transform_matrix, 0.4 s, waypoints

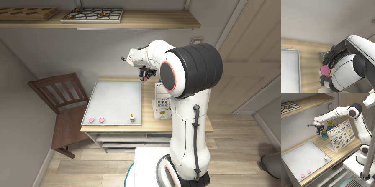R 674 120 222, 0 0 -100, 81 -58 0, 31, tips 21 39 176, 34 92 178, 9 91 177, -14 60 83, -30 58 75. Base. Head 0 50. Camera 19 157 828, 64 0 -77, 0 -100 0
matrix: 0.585 0.811 -0.003 0.674 0.811 -0.585 -0.004 0.120 -0.005 0.000 -1.000 0.222; gripper: 0.031; thumb: 0.021 0.039 0.176; index: 0.034 0.092 0.178; middle: 0.009 0.091 0.177; ring: -0.014 0.060 0.083; little: -0.030 0.058 0.075
base: 0.000 0.000 0.000
head: -0.001 0.881

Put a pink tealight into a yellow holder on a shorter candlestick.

matrix: 0.399 0.917 0.005 0.703 0.917 -0.399 0.001 -0.029 0.002 0.004 -1.000 0.251; gripper: 0.016; thumb: 0.022 0.045 0.175; index: 0.034 0.089 0.178; middle: 0.009 0.089 0.177
